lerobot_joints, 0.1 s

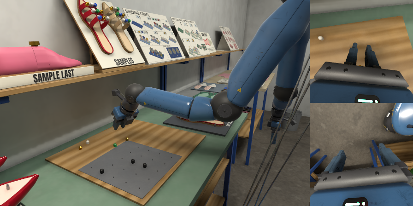R joints 86 0 70 0 -70 -86, 101 -538 647, 0 0 -100, 0 100 0, 94. L joints 9 19 80 21 -64 147, 680 240 886, 60 -23 -77, -36 -93 0, 25. Torso joints 712. Base. Camera 82 894 1243, 51 -81 -28, -85 -53 0
{"right_j1.pos": 86.2, "right_j2.pos": 0.1, "right_j3.pos": 69.9, "right_j4.pos": 0.0, "right_j5.pos": -70.0, "right_j6.pos": -86.2, "right_grip.pos": 100, "left_j1.pos": 9.1, "left_j2.pos": 19.0, "left_j3.pos": 79.9, "left_j4.pos": 20.9, "left_j5.pos": -64.4, "left_j6.pos": 146.6, "left_grip.pos": 26, "t1.pos": 711.8, "forward.pos": 0.0, "left.pos": 0.0, "turn_left.pos": 0.0}

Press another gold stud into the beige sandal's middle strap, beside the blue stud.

{"right_j1.pos": 86.2, "right_j2.pos": 0.1, "right_j3.pos": 69.9, "right_j4.pos": 0.0, "right_j5.pos": -70.0, "right_j6.pos": -86.2, "right_grip.pos": 100, "left_j1.pos": 12.6, "left_j2.pos": 22.3, "left_j3.pos": 74.3, "left_j4.pos": 18.7, "left_j5.pos": -61.0, "left_j6.pos": 150.1, "left_grip.pos": 26, "t1.pos": 711.8, "forward.pos": 0.0, "left.pos": 0.1, "turn_left.pos": 0.0}
